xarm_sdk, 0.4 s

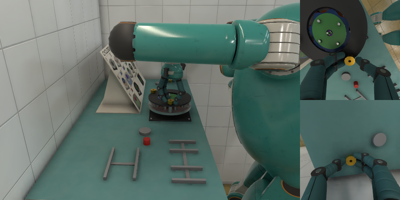R 544 -391 19, 4 2 -100, 93 37 4, 16, tips 0 -17 144, 12 16 146, -12 17 146. L 359 45 92, 0 0 -100, -97 25 0, 24, tips 0 22 145, 12 -20 146, -12 -19 145. Base. Camera 41 829 452, 43 -81 -39, -89 -46 0
right.set_servo_cartesian([544.5, -391.1, 18.8, 177.4, 0.0, 111.9])
right.set_gripper_position(109)
right.move_thumb(0.0, -17.1, 144.4)
right.move_index(11.5, 15.5, 145.9)
right.move_middle(-11.5, 16.9, 146.3)
left.set_servo_cartesian([359.4, 45.3, 92.5, 180.0, 0.0, -104.6])
left.set_gripper_position(163)
left.move_thumb(0.0, 21.7, 145.4)
left.move_index(11.5, -19.9, 145.9)
left.move_middle(-11.5, -19.1, 145.4)
base.move(0.0, 0.0, 0.0)

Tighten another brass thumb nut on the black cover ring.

right.set_servo_cartesian([544.5, -391.0, 18.9, 177.4, 0.0, 111.9])
right.set_gripper_position(6)
right.move_thumb(0.0, -4.8, 139.3)
right.move_index(11.5, 7.1, 142.7)
right.move_middle(-11.5, 4.7, 142.1)
left.set_servo_cartesian([360.0, 43.8, 92.7, 180.0, 0.0, -53.1])
left.set_gripper_position(177)
left.move_thumb(0.0, 22.8, 145.4)
left.move_index(11.5, -21.7, 146.6)
left.move_middle(-11.5, -21.1, 146.4)
